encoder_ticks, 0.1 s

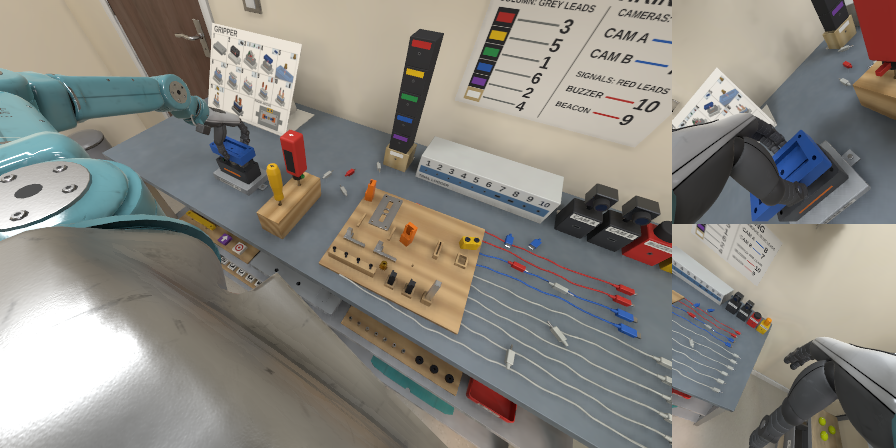R joints 109 93 -66 115 -88 91 -158, 369 -448 405, 0 0 -100, 100 0 0, 96, tips 15 -12 123, 21 106 124, 4 106 125. L joints 90 102 -108 77 109 -32 -23, 335 696 118, 0 3 -100, -98 -22 0, 52, tips 16 -12 124, 21 -79 125, 4 -80 125. Torso joints 381. Base. Head 45 52. Camera 98 53 570, 43 43 -79, 71 -71 0
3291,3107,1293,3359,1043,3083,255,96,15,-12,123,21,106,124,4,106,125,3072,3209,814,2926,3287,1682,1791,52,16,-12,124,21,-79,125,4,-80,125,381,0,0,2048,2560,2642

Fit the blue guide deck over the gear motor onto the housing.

3291,3107,1292,3359,1043,3082,255,96,15,-12,123,21,106,124,4,106,125,3071,3206,806,2924,3294,1691,1786,38,17,-37,120,20,-63,122,4,-70,123,381,0,0,2048,2560,2642
